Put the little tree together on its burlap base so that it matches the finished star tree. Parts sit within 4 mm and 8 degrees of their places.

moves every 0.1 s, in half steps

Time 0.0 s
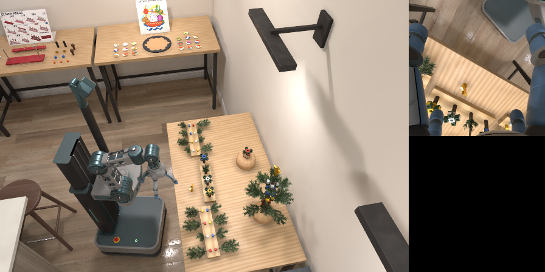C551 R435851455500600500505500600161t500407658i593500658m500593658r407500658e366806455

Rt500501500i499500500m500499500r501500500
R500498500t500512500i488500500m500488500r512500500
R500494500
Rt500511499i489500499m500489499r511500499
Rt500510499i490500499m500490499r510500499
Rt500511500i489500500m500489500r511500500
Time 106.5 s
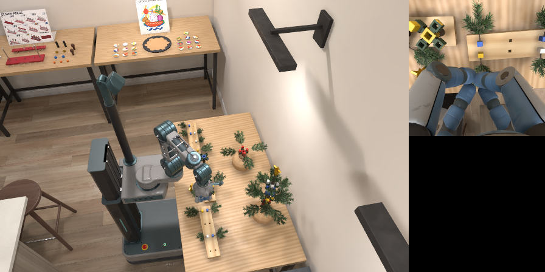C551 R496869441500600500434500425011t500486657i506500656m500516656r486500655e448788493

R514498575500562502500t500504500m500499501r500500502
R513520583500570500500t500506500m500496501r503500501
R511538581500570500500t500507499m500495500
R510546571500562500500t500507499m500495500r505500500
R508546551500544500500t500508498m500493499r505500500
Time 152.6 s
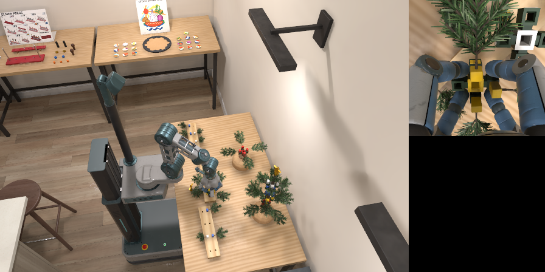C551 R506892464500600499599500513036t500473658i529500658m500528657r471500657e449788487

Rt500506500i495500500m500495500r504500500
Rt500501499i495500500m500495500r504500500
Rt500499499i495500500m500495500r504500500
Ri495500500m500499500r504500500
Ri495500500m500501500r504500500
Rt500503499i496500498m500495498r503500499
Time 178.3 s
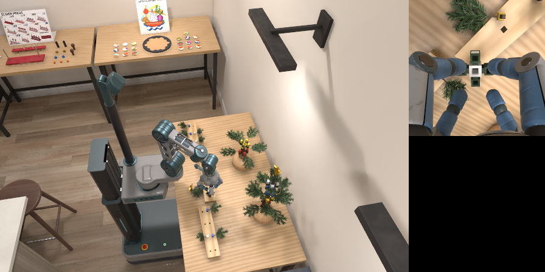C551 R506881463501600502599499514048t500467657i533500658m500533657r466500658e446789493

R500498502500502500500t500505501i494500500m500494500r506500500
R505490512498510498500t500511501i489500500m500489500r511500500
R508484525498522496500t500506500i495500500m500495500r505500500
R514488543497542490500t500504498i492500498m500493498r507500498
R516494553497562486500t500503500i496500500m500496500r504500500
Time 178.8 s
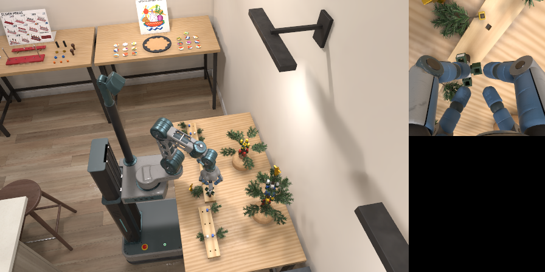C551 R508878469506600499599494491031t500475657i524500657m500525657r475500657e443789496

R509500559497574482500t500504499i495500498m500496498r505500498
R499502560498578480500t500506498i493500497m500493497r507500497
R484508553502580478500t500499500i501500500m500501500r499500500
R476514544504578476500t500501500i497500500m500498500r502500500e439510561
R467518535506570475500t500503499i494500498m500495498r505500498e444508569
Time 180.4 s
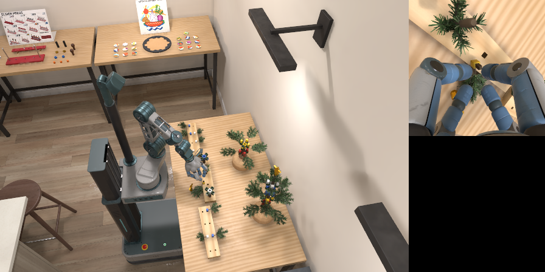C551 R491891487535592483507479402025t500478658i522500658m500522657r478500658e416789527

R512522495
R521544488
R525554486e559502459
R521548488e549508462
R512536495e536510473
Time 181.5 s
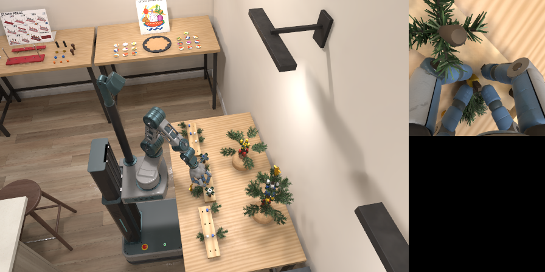C551 R496904485535592483507479402025t500478658i522500658m500522657r478500658e431790518

R494494504
R494496504500498500500
hold
R500500500
hold
Rt500505500i495500500m500495500r505500500
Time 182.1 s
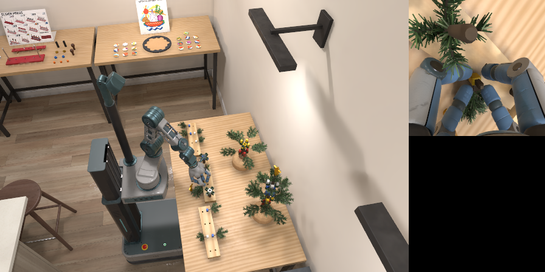C551 R496903485535592483509479403025t500478658i522500658m500522657r478500658e429790518

hold
Rt500506500i495500500m500495500r506500500
Rt500506500i494500500m500495500r506500500
Rt500506500i495500500m500495500r506500500
Rt500501499i499500499m500499499r502500499
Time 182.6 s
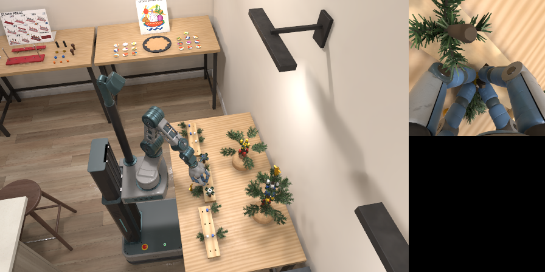C551 R496903485535592483509479403013t500485659i516500659m500517658r485500659e429790518

Rt500504497i493500496m500493496r507500496
Rt500508495i487500493m500487493r512500493
Rt500510494i484500491m500484491r516500491
Rm500486493
Rt500509496r514500492
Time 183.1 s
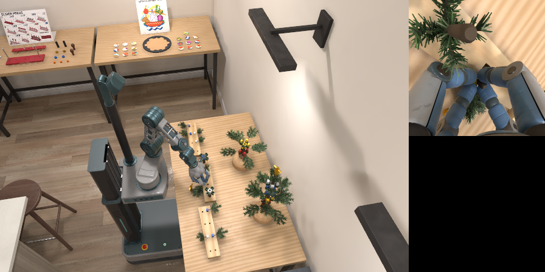C551 R496903485535592483509479403009t500487656i515500657m500514656r487500657e429790518

R500494500t500508496
R500488498
R502480496i485500492e482500502
R505474494
R505468494
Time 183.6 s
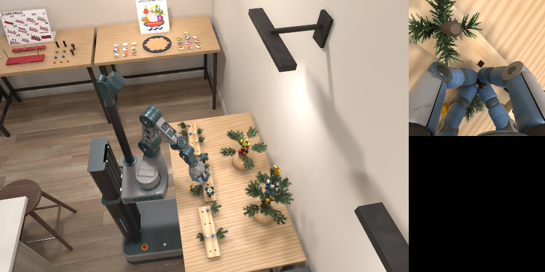C551 R496898484535592483509479403009t500487656i515500657m500515657r487500657e426790519

R507466493
R506460498
R500456502
R500470504
hold
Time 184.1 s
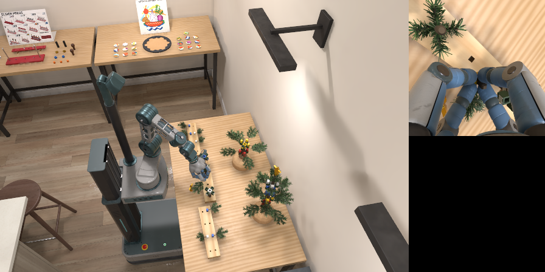C551 R497889485535592483509479403009t500487656i515500657m500515657r487500657e421789522

hold
hold
R500478498500498502500
R502454496499492506500
R509432491495476512500
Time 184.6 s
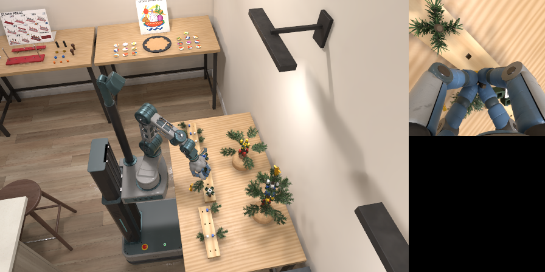C551 R497883484533593484514478403006t500489655i514500657m500514656r489500655e419788523

R519420486492460519500m501488493
R527424484488442523500m501488493
R529438484486430523500m501488493
R529454484484426521500m501487493
R529462484484424519500m501487493
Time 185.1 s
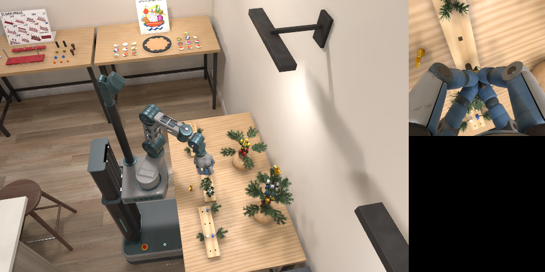C551 R503866480523597488568475431006t500490655i515500657m500514656r489500655e425789522

R529466486485424517500m501487493
R527470486487424515500m501487493
R527472486487422515500m501487493
R525474488487422515500m501487493
R521474490489422513500m501487493
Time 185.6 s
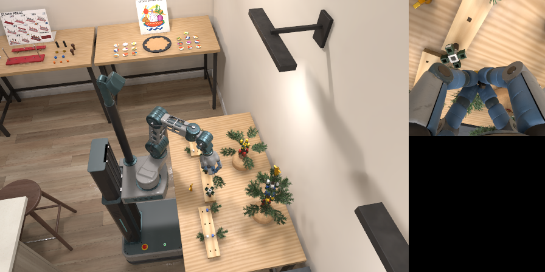C551 R510859477517598490598483496006t500490655i515500657m500514657r490500655e435789517

R517472493493422511500m501487493
R504468502497428506500m501487493
R491468515500436500500m501487493
R469468541507446489500i485500492m501487493
R454468568512454481500m501487493e448496520
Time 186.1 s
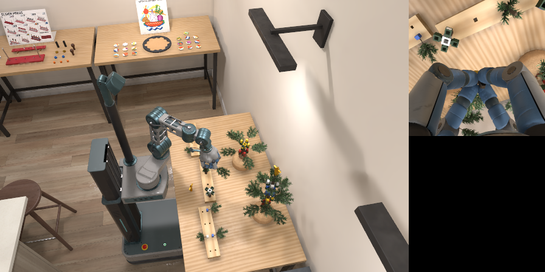C551 R508850482521598500583482552006t500490655i515500657m500514657r490500655e435789517

R445472587516460477500m501487493e440498531
R440478599518462474500m501487493
R453488606516462473500m502487493
R467496609511458469500m502487493
R489506607503452466500i486500493
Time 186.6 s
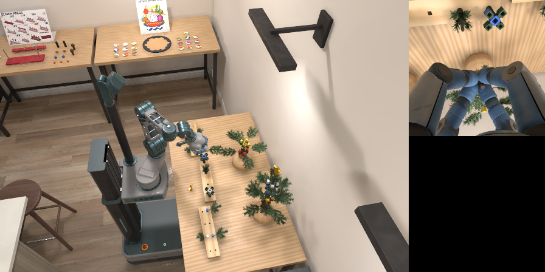C551 R497846509542588522551458575005t500490655i515500657m500514656r490500655e418789529

R510514601493446464500
R526526598485444463500
R530536598481444461500
R530546596477446460500
R534552593472448458500
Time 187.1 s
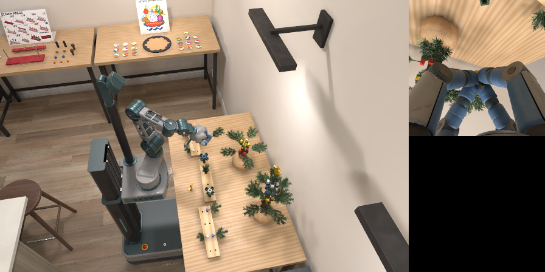C551 R504854535556576533492465593005t500490655i515500657m500514656r490500655e405790532

R536556589468452458500
R537560585469454460500
R537558585469458460500
R537556587469460460500
R542550589469464462500
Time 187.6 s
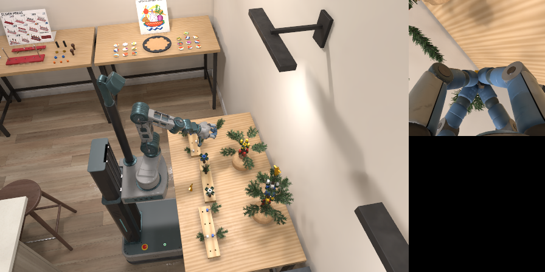C551 R515869559566565538448503585005t500490655i514500657m500514656r490500655e411789525

R548548588469466464500e580508517
R555550586469468466500
R557554584471470468500
R563554579471472468500
R562558575473474468500
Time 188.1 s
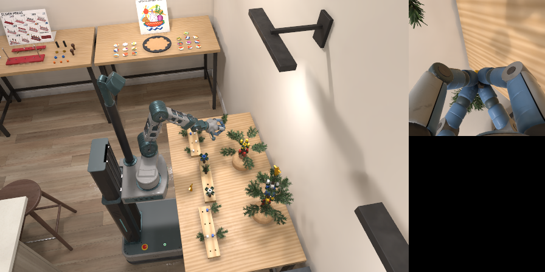C551 R531882581572556541433541562005t500490655i514500657m500514656r490500655e434794533

R560562569477478470500
R559568561481482469500
R548572548488488473500
R535570533496492478500
R522556518501496484500
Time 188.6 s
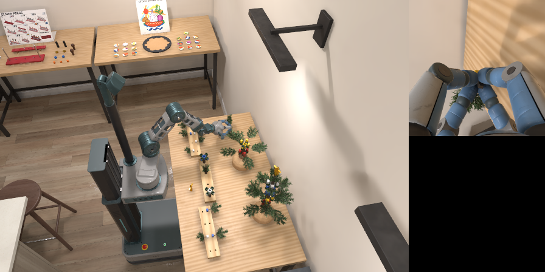C551 R543900594578544545437563547005t500490655i514500657m500514656r490500655e456809546

R517540509501498488500
R508520503t500504498i489500494m500489494r508500496
R502508500t500502499i491500495m500491495r506500497
hold
hold
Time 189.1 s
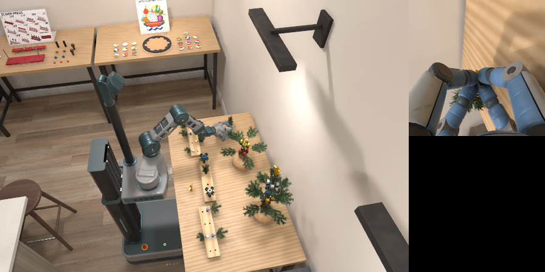C551 R545904595579541546440565546006t500489655i514500657m500514656r490500655e461815548

R498504502504502496500m500491496
R496506504505502494500
hold
R500500500502500498500t500503499i490500495m500490495
R500500500t500504498i488500494m500489494r508500495
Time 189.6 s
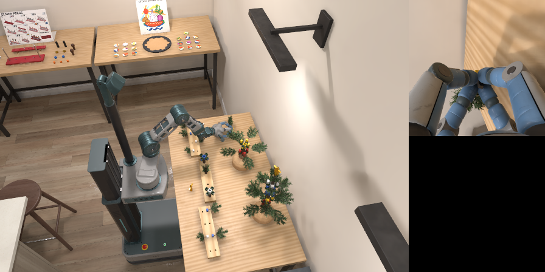C551 R545904595581537546442566549006t500489655i514500657m500514657r490500655e461817549

R500500500t500505498m500488494r509500495
hold
Rm500488494
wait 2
R502500500498500502500t500503498i489500494m500490494r508500496
R502498500t500494500i499500497m500499497r498500499
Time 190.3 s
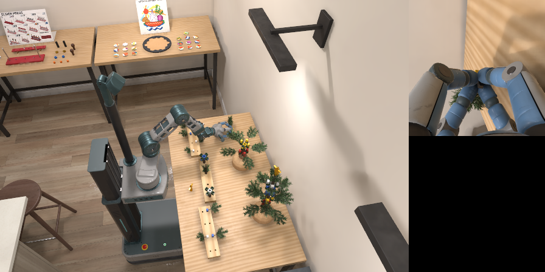C551 R545904595580538546442565548005t500490655i514500657m500514657r490500655e461817549

Rt500481502i513500500m500514500r483500502
Rt500476502i521500501m500521501r475500502
R492492495t500480502i522500502m500522502r477500503
R481482488i513500501m500513501r486500501
R468468481m500505500
